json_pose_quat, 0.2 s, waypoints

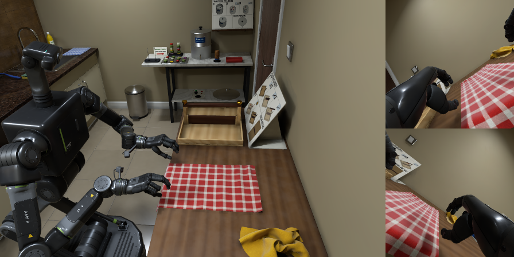R 482 -127 79, 77 7 -63, 62 7 78, 45, tips 15 17 124, 24 77 125, 6 77 125, -10 40 66, -21 39 60. L 482 103 80, 77 -8 -63, -63 6 -78, 44, tips 15 -18 125, 23 -76 126, 7 -76 125, -10 -40 66, -22 -39 60. Base. Camera 706 -853 833, -11 84 -54, 99 10 -4
{"right": {"position": [0.482, -0.127, 0.079], "rotation": [0.291, 0.604, 0.670, 0.318], "gripper": 0.045, "thumb": [0.015, 0.017, 0.124], "index": [0.024, 0.077, 0.125], "middle": [0.006, 0.077, 0.125], "ring": [-0.010, 0.040, 0.066], "little": [-0.021, 0.039, 0.060]}, "left": {"position": [0.482, 0.103, 0.080], "rotation": [0.288, -0.607, 0.669, -0.319], "gripper": 0.044, "thumb": [0.015, -0.018, 0.125], "index": [0.023, -0.076, 0.126], "middle": [0.007, -0.076, 0.125], "ring": [-0.010, -0.040, 0.066], "little": [-0.022, -0.039, 0.060]}, "base": [0.000, 0.000, 0.000]}

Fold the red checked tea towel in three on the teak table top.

{"right": {"position": [0.436, -0.127, 0.068], "rotation": [0.312, 0.593, 0.660, 0.341], "gripper": 0.051, "thumb": [0.015, 0.014, 0.124], "index": [0.024, 0.080, 0.125], "middle": [0.006, 0.080, 0.125]}, "left": {"position": [0.436, 0.102, 0.071], "rotation": [0.309, -0.596, 0.657, -0.342], "gripper": 0.049, "thumb": [0.015, -0.014, 0.125], "index": [0.023, -0.079, 0.126], "middle": [0.007, -0.079, 0.125], "little": [-0.021, -0.039, 0.060]}}
